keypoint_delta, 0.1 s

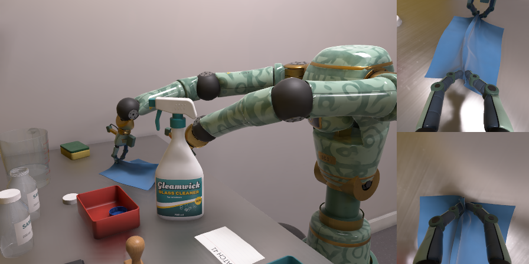R -245 382 997, -27 95 16, 50 0 87, 0, tips 0 -4 97, 0 7 97. L -100 356 895, -68 67 30, 41 0 91, 0, tips 0 7 98, 0 -4 98. Camera 405, 0 28 96, 100 1 0

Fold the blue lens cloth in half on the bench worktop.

R504455517513505484517505493t500529475i500463463 L507477507502500501505500510t500479488i500526483
